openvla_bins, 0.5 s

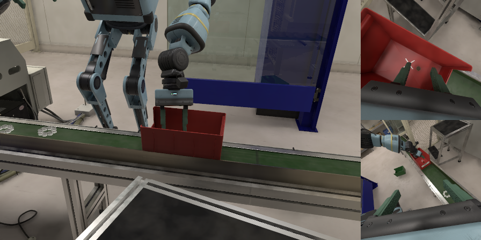R -476 -402 985, 70 71 -6, -54 47 -70, 110. L -19 30 879, 1 100 1, -100 1 -8, 51. Camera 912, 2 -90 -44

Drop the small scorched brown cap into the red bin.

128 128 128 128 128 128 255 129 66 115 121 130 127 163
